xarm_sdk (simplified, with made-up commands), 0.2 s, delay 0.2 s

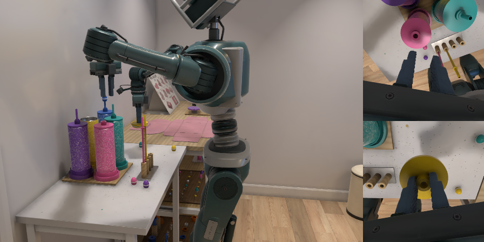R 378 -196 187, -1 1 -100, 24 -97 -1, 20. L 429 45 350, 1 0 -100, -60 -80 -1, 24. Base. Camera -74 1303 587, 16 -95 -25, -99 -17 0
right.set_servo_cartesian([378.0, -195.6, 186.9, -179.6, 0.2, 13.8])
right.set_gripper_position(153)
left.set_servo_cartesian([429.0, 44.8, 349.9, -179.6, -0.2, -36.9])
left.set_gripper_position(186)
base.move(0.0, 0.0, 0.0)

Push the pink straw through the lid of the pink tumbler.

right.set_servo_cartesian([456.0, -159.5, 241.2, -179.7, 0.0, 13.7])
right.set_gripper_position(70)
left.set_servo_cartesian([335.6, 35.0, 324.7, -179.6, 0.5, -53.3])
base.move(-0.2, 0.0, 0.0)
